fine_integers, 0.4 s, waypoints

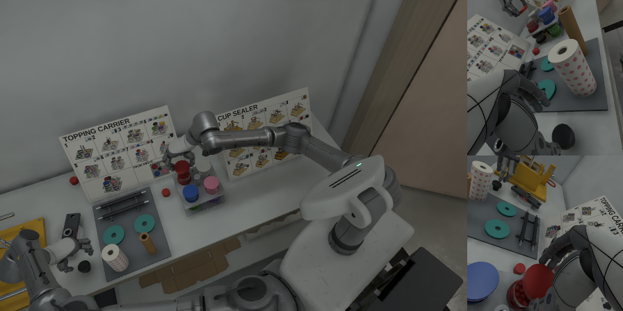R 669 76 177, 0 1 -100, 57 82 1, 54, tips 12 13 134, 26 83 136, 7 84 136, -10 44 67. L 630 542 87, 0 -1 -100, -26 96 -1, 58, tips 13 -14 134, 26 -88 135, 7 -88 136, -11 -43 71. Base. Camera 2 367 1203, 45 -37 -81, -65 -76 -1
66859,7569,17723,9386,29978,224,5439,1238,1284,13414,2592,8296,13563,688,8389,13556,-1045,4439,6722,63017,54171,8723,4167,-31122,188,5780,1259,-1398,13389,2582,-8804,13510,700,-8791,13552,-1058,-4349,7116,0,0,0

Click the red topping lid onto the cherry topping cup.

66913,7589,17714,9386,29931,297,4008,1223,1661,13361,2550,8138,13533,642,8207,13519,-1042,4379,6752,63034,54389,7363,4184,-31156,45,5742,1278,-1416,13392,2584,-8887,13483,620,-8757,13552,-1056,-4349,7125,0,-15,11
